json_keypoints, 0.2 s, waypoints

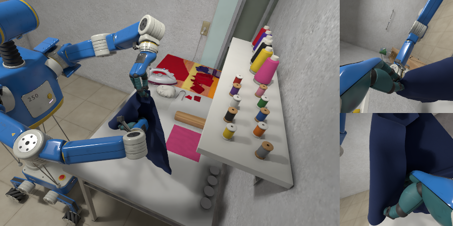R 611 -34 314, -74 36 -56, 50 86 -10, 61, tips 15 9 124, 21 85 125, 4 85 126. L 665 -33 496, 36 -14 -92, 17 98 -8, 0, tips 16 -37 126, 22 -51 126, 4 -49 125. Base. Camera 843 -543 917, -10 73 -68, 94 29 16
{"right": {"points": [700.2, -77.7, 381.3, 590.6, -69.5, 318.2, 631.0, 0.6, 309.8], "thumb": [15.1, 8.7, 124.5], "index": [20.9, 85.1, 125.4], "middle": [4.2, 85.0, 125.6]}, "left": {"points": [622.6, -16.8, 607.1, 667.1, -23.3, 495.4, 663.7, -42.9, 497.0], "thumb": [15.9, -36.7, 125.9], "index": [21.6, -50.8, 125.7], "middle": [4.2, -49.2, 125.3]}, "base": [0.0, 0.0, 0.000]}

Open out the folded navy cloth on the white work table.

{"right": {"points": [699.8, -77.6, 381.1, 590.2, -69.1, 318.2, 630.4, 0.7, 309.8], "thumb": [15.1, 8.6, 124.5], "index": [20.9, 84.4, 125.5], "middle": [4.2, 84.6, 125.6]}, "left": {"points": [623.1, -17.5, 607.8, 667.6, -23.9, 496.2, 664.3, -43.5, 497.7], "thumb": [17.2, -58.9, 117.9], "index": [19.9, -37.8, 120.5], "middle": [4.5, -44.1, 122.5]}, "base": [0.2, 0.5, -0.001]}
